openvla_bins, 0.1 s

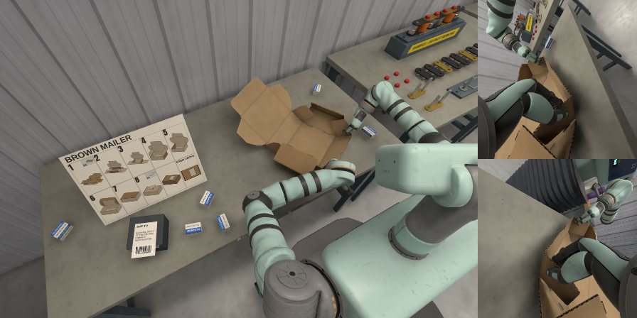R 480 -127 1085, -28 38 88, -53 71 -47, 0, tips 16 32 104, 20 43 104, 7 41 105. L 340 51 965, -27 37 89, -54 71 -46, 0, tips 15 -31 104, 18 -42 105, 6 -40 105. Base. Camera 896, -2 -56 -83

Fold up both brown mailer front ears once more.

127 130 127 128 129 130 1 128 128 128 128 128 128 128 128 128 125 130 127 128 128 130 2 128 128 128 128 128 128 128 128 128 128 128 128
